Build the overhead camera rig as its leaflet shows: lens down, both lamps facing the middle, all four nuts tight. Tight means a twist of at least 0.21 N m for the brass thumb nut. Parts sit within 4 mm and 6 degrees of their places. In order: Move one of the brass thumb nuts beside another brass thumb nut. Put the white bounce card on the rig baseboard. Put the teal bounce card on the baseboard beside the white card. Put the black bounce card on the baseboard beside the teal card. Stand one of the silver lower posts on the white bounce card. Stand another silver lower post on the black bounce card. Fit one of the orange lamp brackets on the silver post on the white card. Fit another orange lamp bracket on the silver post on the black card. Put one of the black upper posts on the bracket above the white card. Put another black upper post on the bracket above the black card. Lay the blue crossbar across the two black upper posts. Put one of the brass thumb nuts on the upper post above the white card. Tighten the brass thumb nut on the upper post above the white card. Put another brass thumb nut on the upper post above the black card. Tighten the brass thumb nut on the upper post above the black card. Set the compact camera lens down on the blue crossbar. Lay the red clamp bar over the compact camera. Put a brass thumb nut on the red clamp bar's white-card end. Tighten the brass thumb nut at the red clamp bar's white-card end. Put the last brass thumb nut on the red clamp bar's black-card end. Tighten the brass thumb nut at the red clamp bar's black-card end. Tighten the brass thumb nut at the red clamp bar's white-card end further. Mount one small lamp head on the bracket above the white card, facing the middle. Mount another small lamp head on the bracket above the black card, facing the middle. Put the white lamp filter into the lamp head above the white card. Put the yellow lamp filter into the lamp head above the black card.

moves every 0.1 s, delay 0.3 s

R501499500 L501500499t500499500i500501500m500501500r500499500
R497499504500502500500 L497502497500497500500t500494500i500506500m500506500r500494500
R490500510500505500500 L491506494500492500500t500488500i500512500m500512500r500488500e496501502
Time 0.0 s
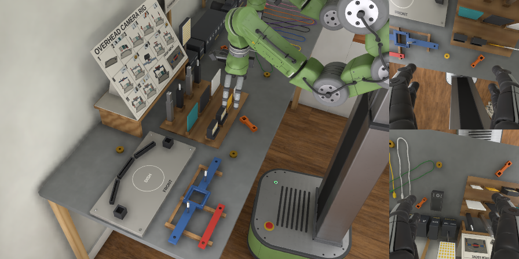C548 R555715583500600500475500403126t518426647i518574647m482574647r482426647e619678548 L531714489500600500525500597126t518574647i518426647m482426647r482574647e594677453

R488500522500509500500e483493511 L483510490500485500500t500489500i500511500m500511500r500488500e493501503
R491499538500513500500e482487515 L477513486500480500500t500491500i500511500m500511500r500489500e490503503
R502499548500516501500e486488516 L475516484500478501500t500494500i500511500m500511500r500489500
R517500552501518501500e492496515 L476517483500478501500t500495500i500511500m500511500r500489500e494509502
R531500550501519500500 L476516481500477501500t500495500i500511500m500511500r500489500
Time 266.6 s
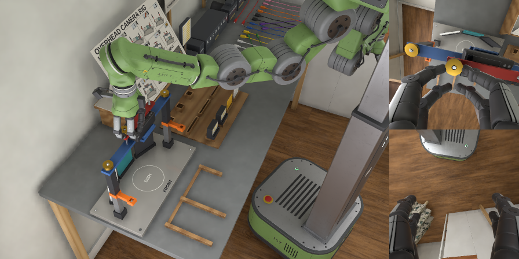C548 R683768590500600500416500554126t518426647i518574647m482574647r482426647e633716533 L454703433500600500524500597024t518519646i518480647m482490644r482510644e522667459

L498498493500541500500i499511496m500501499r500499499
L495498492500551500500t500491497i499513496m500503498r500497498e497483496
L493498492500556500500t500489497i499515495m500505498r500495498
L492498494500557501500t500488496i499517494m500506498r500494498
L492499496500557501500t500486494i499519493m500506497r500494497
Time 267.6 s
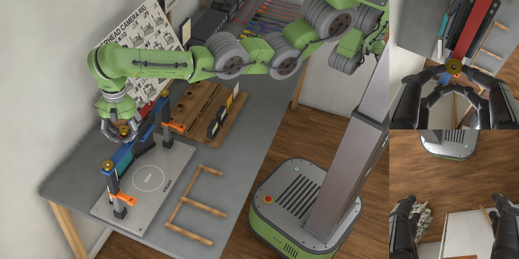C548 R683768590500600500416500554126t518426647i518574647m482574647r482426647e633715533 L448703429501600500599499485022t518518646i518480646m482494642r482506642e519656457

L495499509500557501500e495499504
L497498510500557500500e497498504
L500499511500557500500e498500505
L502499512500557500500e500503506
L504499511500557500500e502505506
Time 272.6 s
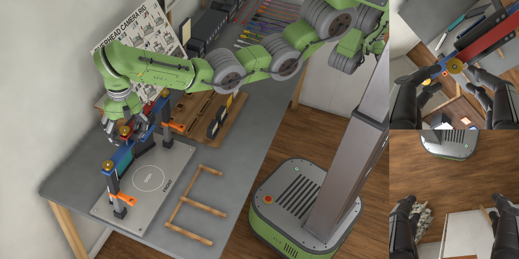C548 R683768590500600500416500554126t518426647i518574647m482574647r482426647e633714533 L452703430500600500577500564044t518530647i518470647m482470647r482530647e519668457

L503498504501479500500
hold
Re500501500 Le501493501
hold
hold
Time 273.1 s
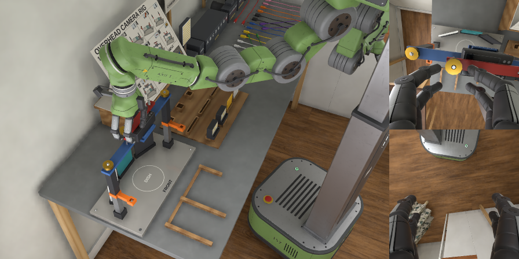C548 R683768590500600500416500554126t518426647i518574647m482574647r482426647e633714533 L454703433500600501531499595044t518530647i518470647m482470647r482530647e521668459

L502499500
L502499500500499500500t500497500i500503500m500503500r500497500
L501500502500494500500t500491500i500509500m500509500r500492500
L500501503500490500500t500488500i500512500m500512500r500488500
L500501503500492500500t500487500i500512500m500513500r500488500
Lt500489500i500512500m500512500r500488500
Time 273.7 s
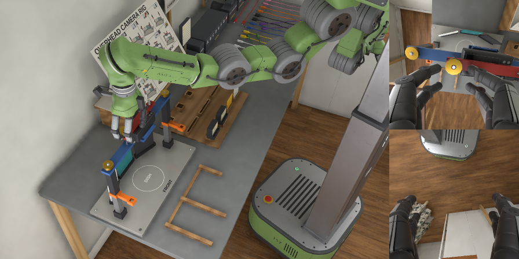C548 R683768590500600500416500554126t518426647i518574647m482574647r482426647e633714533 L454703433500600501531499595043t518529647i518470647m482471647r482529647e522667459

Lt500497498i500506497m500503498r500497498
Lt500493496i500514494m500508496r500493496
Lt500488493i500522490m500513492r500488493
L501499500500502500500t500487494r500488494
L501498499500513500500t500485494i500522491m500510496r500490496
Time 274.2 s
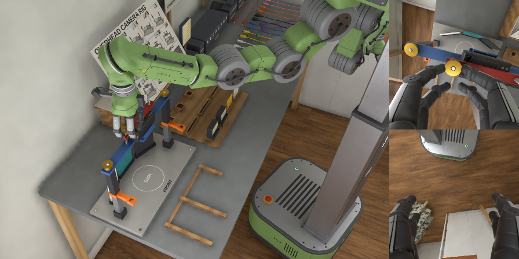C548 R683768590500600500416500554126t518426647i518574647m482574647r482426647e633714533 L453703434500600501521499598024t518519647i518478648m482487646r482514646e521668459

L500498497500526500500i500522492m500507498
L498498495500541501500r500493498
L496498494500551501500
L495499494500556500500
Re499501499 L495499495500557500500e497483497
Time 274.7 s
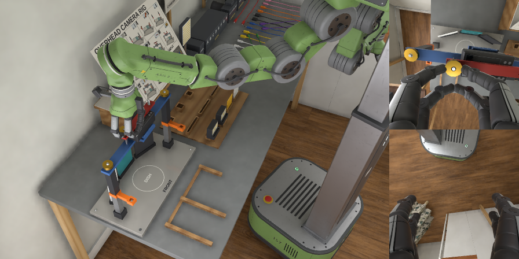C548 R683768590500600500416500554126t518426647i518574647m482574647r482426647e633714533 L453704433501600501538499592023t518518646i518480646m482495642r482507642e521667459

Re499502499 L494499497500558501500e497482498
L493499499500558501500
L493499501500558501500e494490500
L493499503500557500500e494493501
L494500505500557500500e494496502
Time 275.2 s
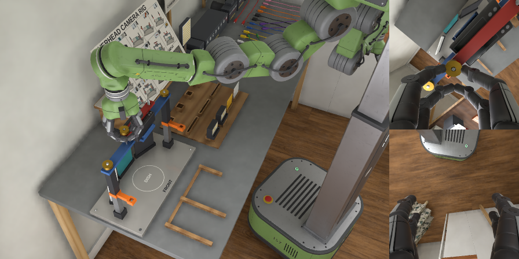C548 R683768590500600500416500554126t518426647i518574647m482574647r482426647e633715533 L449704430501600500600499509023t518518646i518479647m482495642r482507643e519657458

L495500507500558500500e495499503
L496500509500558500500e496502503
L498500510500558500500e498500504
L500500510500557500500e500501505
L502500511500557500500e501502505
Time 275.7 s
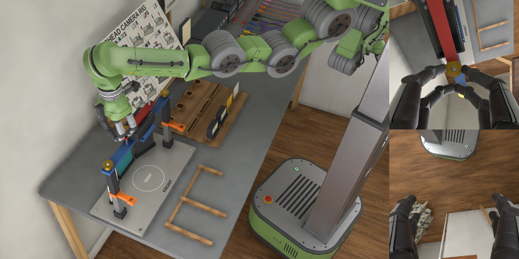C548 R683768590500600500416500554126t518426647i518574647m482574647r482426647e633715533 L445704431500600500566499425023t518518646i518480647m482495642r482507643e516655458

L504500511500557500500e503504505
L506500510500558500500e504506505
Re499501499 L507500508500558500500e505505504
L508500507500557500500e506504503
L510500505501557500500e506505502
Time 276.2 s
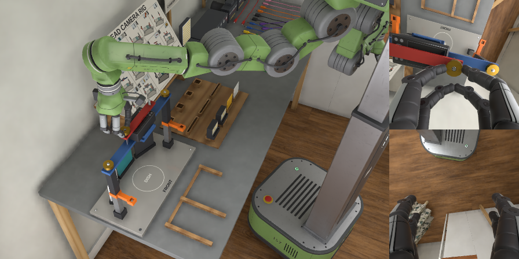C548 R683768590500600500416500554126t518426647i518574647m482574647r482426647e633715533 L445704436500600499459499409022t518519646i518480646m482495642r482507643e517656461

L511499503501558500500e507506501
Re499501499 L511499501500558500500e507504501
L510499499500557500500e507502501
L510499498500557500500e506502499
L510499496500558500500e505502498
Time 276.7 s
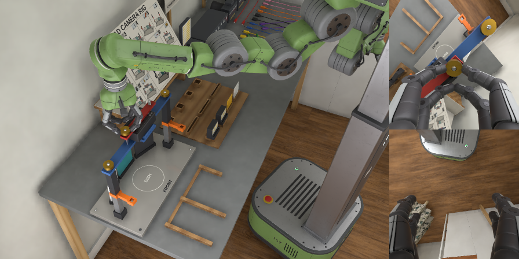C548 R683768590500600500416500554126t518426647i518574647m482574647r482426647e633715533 L448704439499600500402499479022t518519646i518480646m482495642r482507643e520658462

Re500500500 L509499494500558500500e504501498
L507499493500556500500t500488496i500517494m500505497r500495497e503500497
Re500501500 L505499493500548500500t500496499i500506498m500502499r500498499e502498497
L504499495500536500500t500501500i500499500m500499500r500501500e501498498
L503499497500520500500t500501500i500499500m500499500r500501500
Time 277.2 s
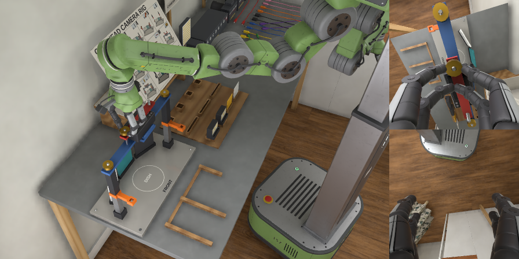C548 R683768590500600500416500554126t518426647i518574647m482574647r482426647e633715533 L452704437500600501440499580023t518519646i518480647m482495642r482507643e524660462

Lt500502500i500499500m500498500r500502500
Lt500502500i500498500m500498500r500502500
L501499501500498500500t500505499i500495499m500492501r500508501
L501498503500487500500t500510500i500490500m500482503r500517503
L500497505500472500500t500507500i500493500m500482503r500517503
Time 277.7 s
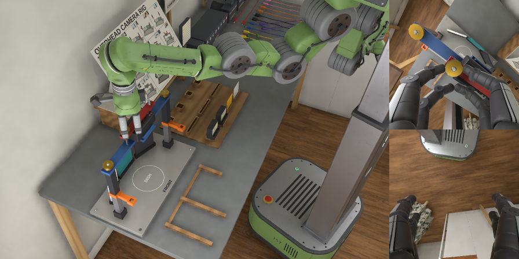C548 R683768590500600500416500554126t518426647i518574647m482574647r482426647e633716533 L453704435500600501479499598028t518521647i518478647m482493643r482509643e524659461

L499498506500457500500m500486502r500513502
L497498507500446500500m500492501r500507501
L495498506500440500500e492506502
L493498505499439500500e492500501
L492498503500439500500e492498501
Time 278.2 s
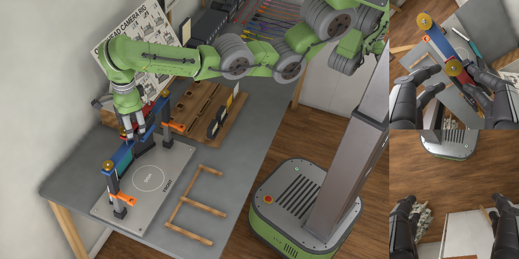C548 R683768590500600500416500554126t518426647i518574647m482574647r482426647e633716533 L453704437500600501437499578044t518530647i518470647m482473646r482527646e522662462

L492499501500439500500e491499499
Re500501500 L493499499500440500500e491500498
Re500498500 L494499497500440500500e491503497
Re500497499 L494498494500439501500e491504495
L495499492500439501500e493502495
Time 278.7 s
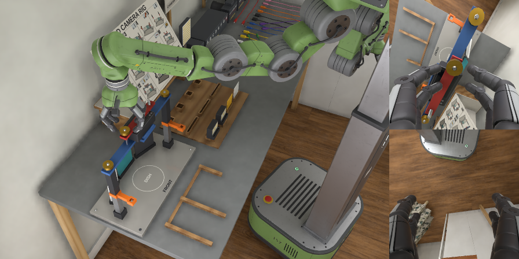C548 R683768590500600500416500554126t518426647i518574647m482574647r482426647e633717533 L448703439500600500402500480045t518530647i518470647m482471646r482529646e518662462

Re499492498 L496499492500439500500
L498499492500439500500
L500499491499439500500
L503500491499439500500
Re499501499 L505497491500439501500e501503495
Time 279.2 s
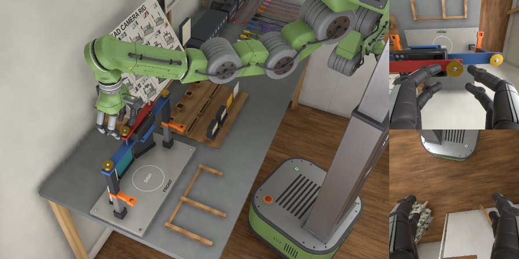C548 R683768590500600500416500554126t518426647i518574647m482574647r482426647e633715533 L445703436500600500463500407045t518530647i518470647m482471646r482529646e515662460

Re499502499 L507498492500439501500e504500495
Re500502499 L509499493500439500500e505498497
Re500502499 L510499495500439500500e506497498
Re500502499 L510499497500440500500e508497499
Re500502499 L511499499500440500500e509497501
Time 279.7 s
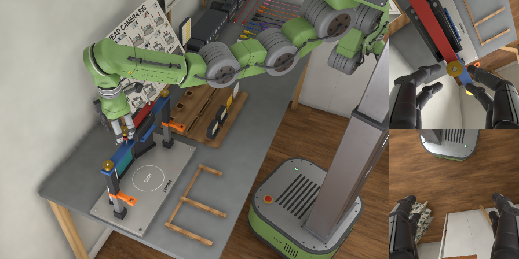C548 R683768590500600500416500554126t518426647i518574647m482574647r482426647e633715533 L446703431500600499574499433045t518530647i518470647m482471646r482529646e515664457

Re500502500 L511499501500439500500e509497502
Re500502500 L511499503500439500500e509499502
L510499505500439500500e506503503
L508499506500441500500e504508503
L506498506500450500500
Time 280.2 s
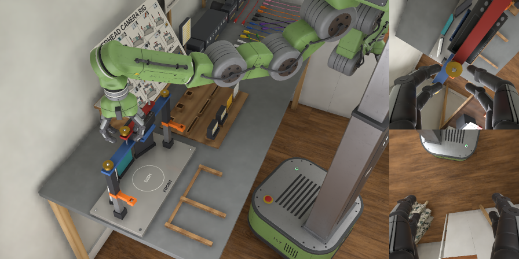C548 R683768590500600500416500554126t518426647i518574647m482574647r482426647e633716533 L450703430501600500597500525045t518530647i518470647m482471646r482529646e519663458

L504498505500463500500
L503498504500479500500
L502499502
hold
hold
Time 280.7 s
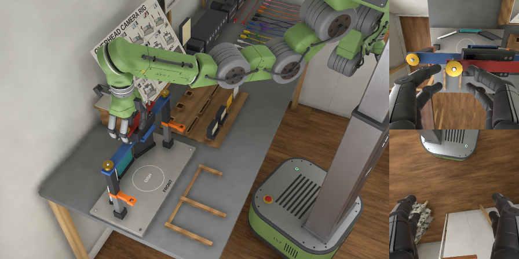C548 R683768590500600500416500554126t518426647i518574647m482574647r482426647e633717533 L453703433500600500533500594045t518530647i518470647m482471646r482529646e521667459

L502501500500499500500t500494500i500506500m500505501r500495501
L502502500500498500500t500489500i500511500m500510501r500490501
L502502500500498500500t500488500i500512500m500511500r500488500
Lt500488500i500512500m500513500r500487500
Lt500497499i500503499m500503499r500497499
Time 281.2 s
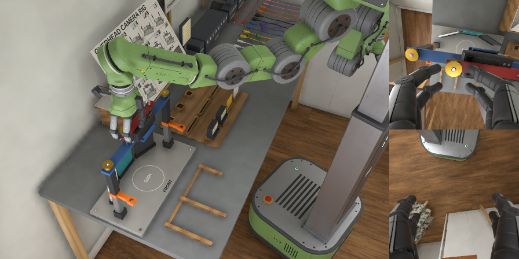C548 R683768590500600500416500554126t518426647i518574647m482574647r482426647e633717533 L453704433501600500530500595038t518527647i518472647m482473647r482527647e521667459

Lt500495497i500508496m500506497r500494497
Lt500490495i500516493m500511494r500489494
L501499500500502500500t500487494i500520492m500515493r500485493
L501498498500514500500
L500498496500528500500t500485495i500521493m500507498r500493498
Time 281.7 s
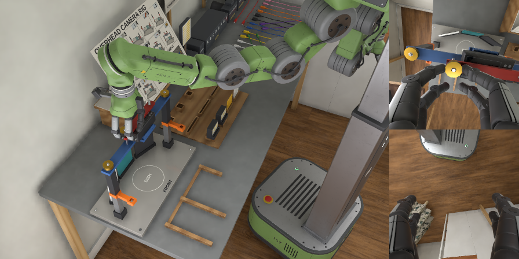C548 R683768590500600500416500554126t518426647i518574647m482574647r482426647e633717533 L453704433501600500529500596025t518519647i518479647m482485646r482515646e521668459

L498498494500543501500t500486495
L496498493500554501500
L494498494500560500500
Re499501499 L493498496500561500500e496480498
L492498498500561500500
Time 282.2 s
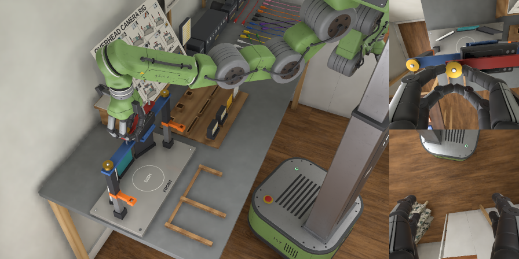C548 R683768590500600500416500554126t518426647i518574647m482574647r482426647e633717533 L452704432501600500561500579022t518518646i518480646m482494642r482506642e520666459

L492498500500561501500
L493498503500561501500e494491500
L493499505500561500500e493495501
L494499506500561500500e493497502
L496498508500562500500e495497503
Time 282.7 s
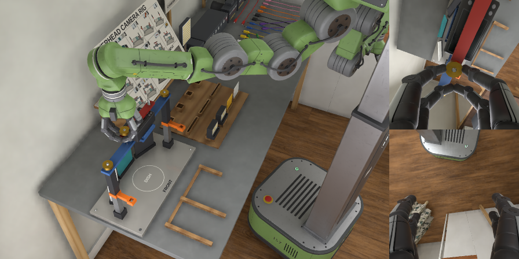C548 R683768590500600500416500554126t518426647i518574647m482574647r482426647e633717533 L447704430501600500596499471022t518519646i518480647m482494642r482506642e518656458

L498498509500561500500e498499504
L500498510500561500500e499502504
L502498510501561500500e501503504
L504498510501561500500e502502504
L506499509500561500500e504504505
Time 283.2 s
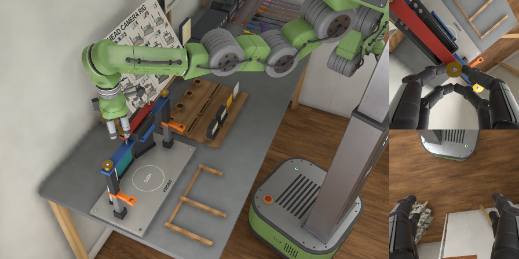C548 R683768590500600500416500554126t518426647i518574647m482574647r482426647e633717533 L444704434500600499517499401022t518519646i518480647m482494642r482506642e516655460

L508499508500561500500e506506505
L510498506500561500500e507504504
L511498504500562500500e508505503
L512498503500562500500e508505502
L511498501500561500500e507504501
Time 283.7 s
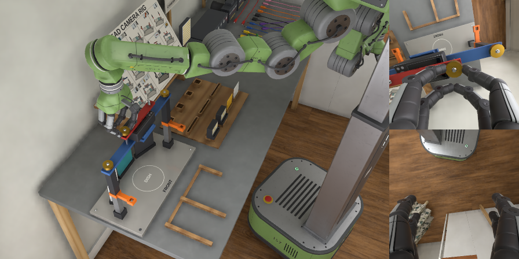C548 R683768590500600500416500554126t518426647i518574647m482574647r482426647e633717533 L446704438500600500420500440022t518519646i518481647m482494642r482506642e518658462

L511499498500561500500e506503499
L511499496500561500500e506503498
L510499494500561500500e505501497
L508499493500560500500t500489496i500516494m500505498r500495498e503500497
Re499500499 L505499493500551500500t500496499i500505498m500502499r500498499e502497497
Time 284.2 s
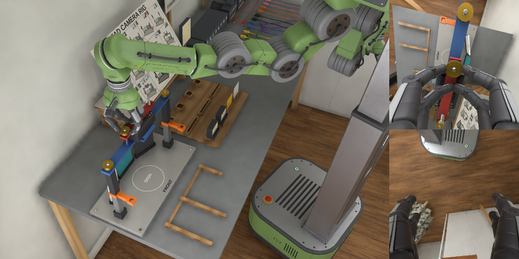C548 R683768590500600500416500554126t518426647i518574647m482574647r482426647e633717533 L451704438499600500411499545022t518519646i518480647m482494642r482506642e523660463

L504499495500538500500t500501500i500499500m500499500r500501500
L503499497500521500500t500501500i500499500m500499500r500501500
Lt500502500i500499500m500498500r500502500
Lt500502500i500498500m500498500r500502500
Lt500506500i500495500m500492501r500508501
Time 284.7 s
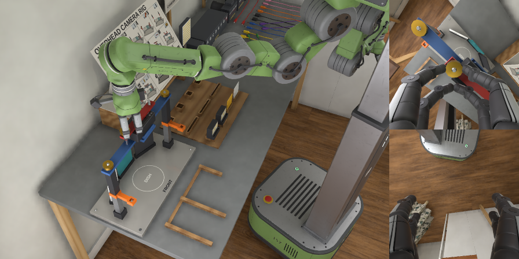C548 R683768590500600500416500554126t518426647i518574647m482574647r482426647e633716533 L453704435500600501474499597025t518520647i518479647m482493643r482507643e524659461

Lt500510500i500490500m500483503r500518503
Lt500507500i500493500m500483503r500518503
Lm500487503r500514503
Lm500492501r500507501
L501498500
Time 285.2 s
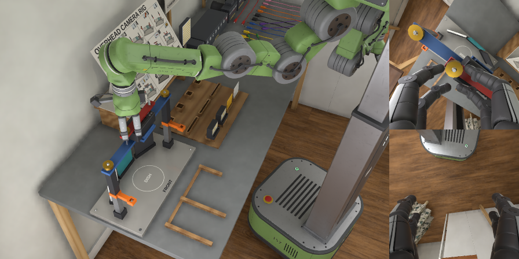C548 R683768590500600500416500554126t518426647i518574647m482574647r482426647e633716533 L453704435500600501480499598041t518529647i518472647m482481645r482519645e524659461

L502491500r500502500
L502482500e497494499
L502470504500499500500
L503464511500497500500t500501499m500499500r500502500
L506468528500495500500
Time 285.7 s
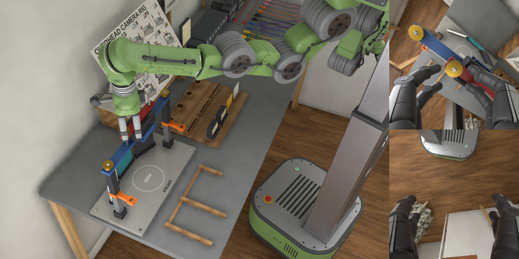C548 R683768590500600500416500554126t518426647i518574647m482574647r482426647e633717533 L453702435500600501480499598045t518530647i518470647m482470646r482529646e524657461

L511481546500494499500t500501500i500499500r500501500
L513497558500494499500
L513509562500494499500
L512517562500494499500
L512520561501493499500
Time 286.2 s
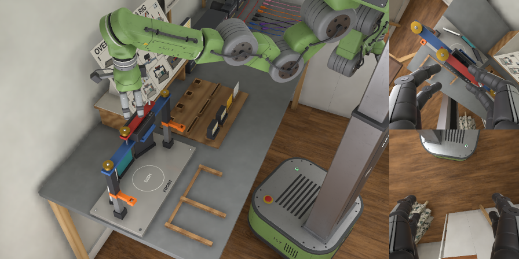C548 R683768590500600500416500554126t518426647i518574647m482574647r482426647e633717533 L455690445500600500474499597046t518531646i518470647m482470646r482531646e526651467

L514522561501493499500
L516521561501494500500
L522521559500494500500
L527522557500493499500
L531522556501493499500
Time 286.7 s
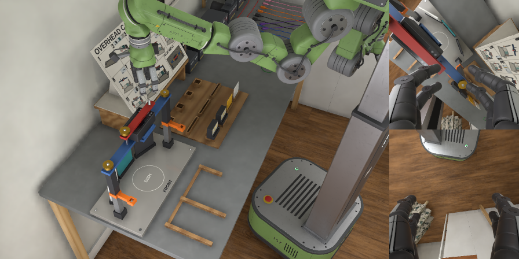C548 R683768590500600500416500554126t518426647i518574647m482574647r482426647e633717533 L461697477500600500463500593047t518531647i518469647m482470646r482531646e533661482

L532522554501494500500
L535523551501494500500
L538524549501493499500
L542524546501493499500
L544523544500494499500
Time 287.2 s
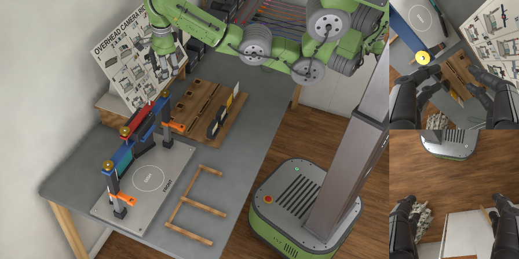C548 R683768590500600500416500554126t518426647i518574647m482574647r482426647e633717533 L475710510499600500451500587047t518531647i518469647m482470646r482531646e547677496

L545521542500494499500
L546519541501494499500
L546519540501493499500
L547519539500493499500e523514504
L549521538500494499500e522511503
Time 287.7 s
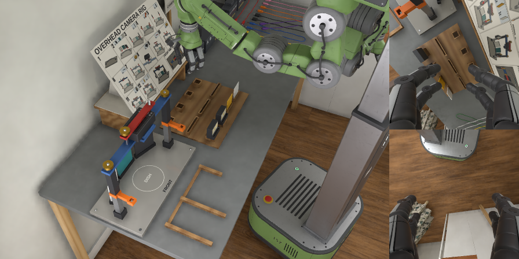C548 R683768590500600500416500554126t518426647i518574647m482574647r482426647e633717533 L495721532499600500442500582047t518531647i518469647m482470646r482531646e559687500

L550521538501494499500e521510502
L550522537501493499500e518510502
Re500497500 L549521536501493500500e516509503
L549522535501494500500e513511505
L549524535501494499500
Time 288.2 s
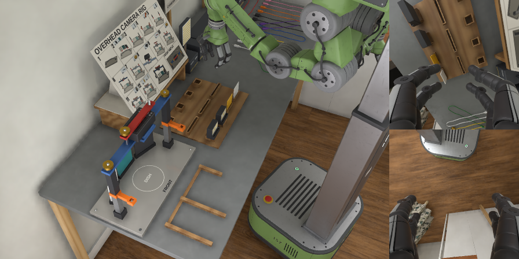C548 R683768590500600500416500554126t518426647i518574647m482574647r482426647e633717533 L522733555500600500432500573047t518531647i518469647m482470646r482531646e573695502

L549526535501493499500
L548525535501493500500
L549524535501494500500
L551523535501494499500
L551524535501493499500
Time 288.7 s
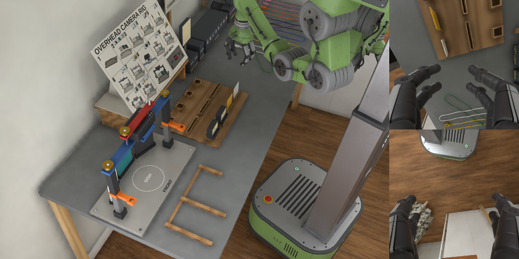C548 R683768590500600500416500554126t518426647i518574647m482574647r482426647e633717533 L547745574499600500424500565047t518531647i518469647m482470646r482531646e579703507

L551525534501493499500
L550524534501493500500
L550523534502494500500
L549523534502494499500
L548522533502493499500
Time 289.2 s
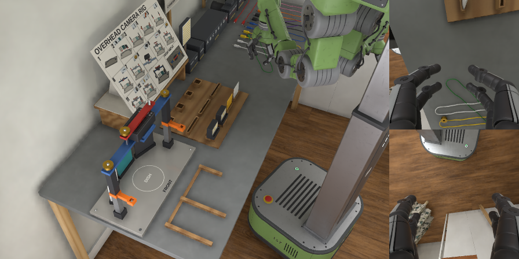C548 R683768590500600500416500554126t518426647i518574647m482574647r482426647e633717533 L571757590499600499417500556047t518531647i518469647m482470646r482531646e583708517

L546521532502493499500
L543519530502495500500
L532513522501497500500
L519507514501498499500
L507503506
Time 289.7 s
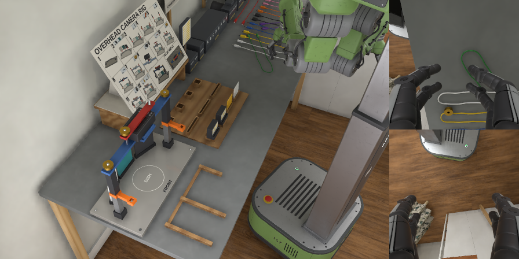C548 R683768590500600500416500554126t518426647i518574647m482574647r482426647e633717533 L599771610499600499411500545047t518531647i518469647m482470646r482531646e593706535

hold
hold
hold
hold
hold
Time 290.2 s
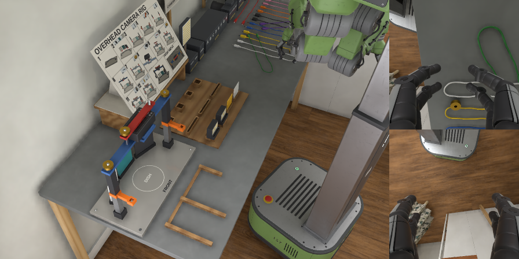C548 R683768590500600500416500554126t518426647i518574647m482574647r482426647e633717533 L606774615500600500410500543047t518531647i518469647m482470646r482531646e595704540

L499500499
hold
L499500498
hold
hold
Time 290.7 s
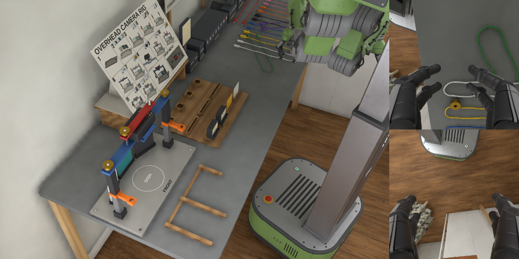C548 R683768590500600500416500554126t518426647i518574647m482574647r482426647e633717533 L606774615500600500410500543047t518531647i518469647m482470646r482531646e595704539

hold
B501497500
B504488500
B509475500
B513462499
B516454499
